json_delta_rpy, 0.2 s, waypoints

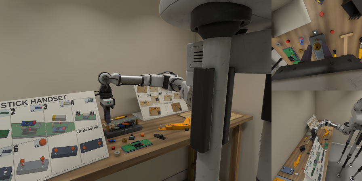R 676 215 92, 0 0 -100, 100 -5 0, 34. Base. Camera -88 438 379, 87 -46 -17, -47 -88 -3

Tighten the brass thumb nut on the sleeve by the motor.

{"arm": {"position": {"x": 0.1, "y": 0.1, "z": -0.4}, "rotation": {"roll": 0.0, "pitch": 0.0, "yaw": -0.3}, "grip": 0.00}, "base": {"forward": 0.1, "left": 0.3, "turn_left": 0.0}}
